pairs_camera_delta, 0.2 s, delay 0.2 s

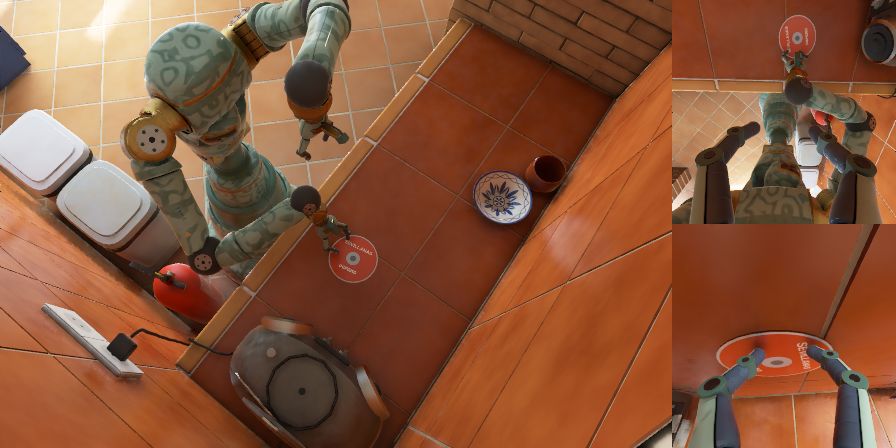R 13 49 1129, 45 57 68, 60 -76 24, 31, tips 0 -20 97, 0 22 98. L -34 -137 826, 3 36 93, -63 73 -26, 36, tips 0 24 96, 0 -23 97. Camera 1093, -1 -34 -94

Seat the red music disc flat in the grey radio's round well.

R: position x=-41 y=-33 z=-21 rotation rx=+12.8 ry=+3.0 rz=-5.6 thumb thumb_x=+0 thumb_y=-1 thumb_z=+0 index index_x=+0 index_y=-1 index_z=-1 | L: position x=+27 y=+60 z=+74 rotation rx=-5.2 ry=+6.5 rz=+6.1 grip=+1 thumb thumb_x=+0 thumb_y=+1 thumb_z=+0 index index_x=+0 index_y=-1 index_z=+0
